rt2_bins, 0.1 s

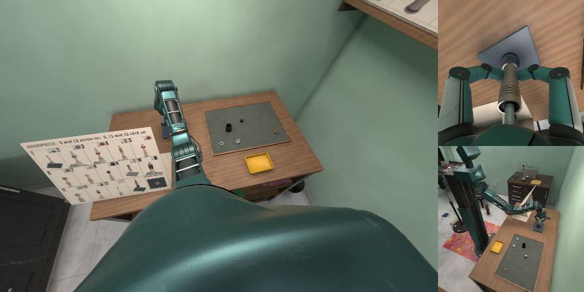R 667 24 902, 0 -1 -100, -90 -43 0, 23, tips 0 -22 136, 16 9 136, -16 9 136. Base. Camera 98 -25 1493, 48 -19 -86, -36 -93 0

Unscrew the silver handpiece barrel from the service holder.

0 128 128 128 127 128 170 242 128 130 127 126 127 126 130 127 126 128 128 128
